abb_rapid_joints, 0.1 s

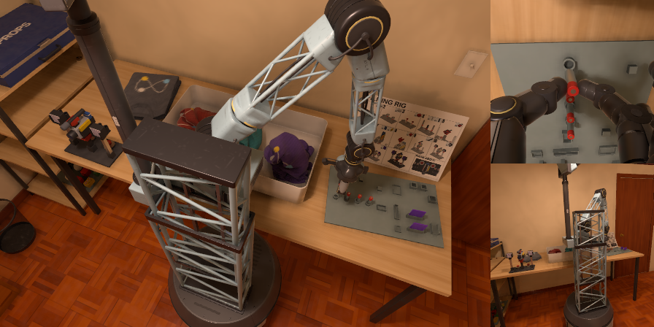R joints 63 36 2 131 9 12 -73, 305 -416 103, 6 0 -100, 100 6 6, 9, tips 0 -17 175, 30 95 176, 0 15 178, -30 94 176. Torso joints 581. Base. Camera -507 -310 1181, 57 22 -79, 36 -93 0
MoveAbsJ [63.3,36.1,2.3,130.9,8.5,11.7,-73.5], vmax, fine, tool0;
g_MoveTo 8.7;
Set_thumb [0.0,-17.2,175.5];
Set_index [30.3,94.7,176.0];
Set_middle [0.0,14.8,177.6];
Set_ring [-30.3,93.9,175.9];
Set_torso [581.0];
Set_base [0.0,0.0,0.0];

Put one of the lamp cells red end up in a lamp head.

MoveAbsJ [61.4,33.0,0.1,131.2,12.0,14.5,-76.6], vmax, fine, tool0;
g_MoveTo 0.0;
Set_thumb [0.0,-8.6,172.6];
Set_index [30.3,94.8,175.9];
Set_middle [0.0,1.8,172.6];
Set_ring [-30.3,94.0,175.8];
Set_base [0.0,0.1,0.0];
